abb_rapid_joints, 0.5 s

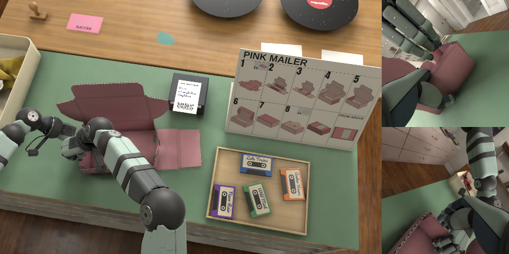R joints 119 3 44 71 5 -46 -77, 541 63 95, 0 1 -100, -4 100 1, 0, tips 12 50 97, 17 38 101, 4 35 98, -11 50 102. L joints 98 16 43 47 -8 -64 -92, 604 71 15, -3 -20 -98, 9 97 -21, 15, tips 13 -27 104, 18 -55 106, 4 -54 105, -11 -52 102. Torso joints 617. Base. Camera 224 -263 1100, 38 0 -92, 1 -100 1
T_ROB_R: MoveAbsJ [119.5,3.4,44.3,70.6,4.9,-45.5,-77.4], vmax, fine, tool0;
T_ROB_R: g_MoveTo 0.0;
T_ROB_R: Set_thumb [11.8,49.6,97.2];
T_ROB_R: Set_index [17.4,37.9,101.3];
T_ROB_R: Set_middle [4.1,35.0,98.3];
T_ROB_R: Set_ring [-10.6,49.8,102.3];
T_ROB_L: MoveAbsJ [98.2,15.8,43.0,47.3,-7.6,-64.0,-92.3], vmax, fine, tool0;
T_ROB_L: g_MoveTo 14.7;
T_ROB_L: Set_thumb [12.6,-27.3,103.8];
T_ROB_L: Set_index [17.8,-55.1,105.5];
T_ROB_L: Set_middle [3.6,-54.1,104.8];
T_ROB_L: Set_ring [-10.6,-51.6,102.2];
Set_torso [617.1];
Set_base [0.0,0.0,0.0];

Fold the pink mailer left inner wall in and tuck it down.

T_ROB_R: MoveAbsJ [119.6,3.7,44.2,70.9,4.8,-45.7,-77.4], vmax, fine, tool0;
T_ROB_R: g_MoveTo 7.9;
T_ROB_R: Set_thumb [12.2,30.8,104.9];
T_ROB_R: Set_index [17.4,49.0,105.5];
T_ROB_R: Set_middle [3.1,46.7,105.2];
T_ROB_R: Set_ring [-10.6,52.7,102.3];
T_ROB_L: MoveAbsJ [98.1,15.8,42.9,47.2,-7.6,-64.0,-92.3], vmax, fine, tool0;
T_ROB_L: g_MoveTo 14.1;
T_ROB_L: Set_thumb [12.7,-27.2,103.8];
T_ROB_L: Set_index [17.8,-54.5,105.9];
T_ROB_L: Set_middle [3.7,-53.3,105.0];
T_ROB_L: Set_ring [-10.5,-51.3,102.1];
Set_base [0.1,0.1,0.0];
